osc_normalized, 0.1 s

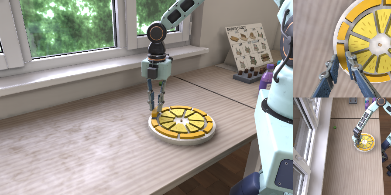R 424 -252 68, 0 0 -100, -100 5 0, 20. Base. Camera 192 501 466, 31 -85 -42, -94 -34 0

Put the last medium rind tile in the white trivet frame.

[0.000, 0.001, -0.013, 0.000, 0.000, 0.000, 0.80, 0.000, 0.000, 0.000]
